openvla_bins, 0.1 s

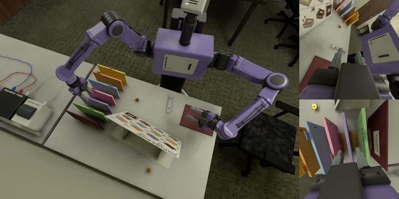R -371 -24 963, 23 51 83, -36 84 -41, 42. L 241 74 925, -72 -41 55, 27 -91 -32, 42. Base. Camera 1048, 1 -44 -90

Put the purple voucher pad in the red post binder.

130 132 133 128 128 128 115 128 128 128 128 128 128 114 128 128 128
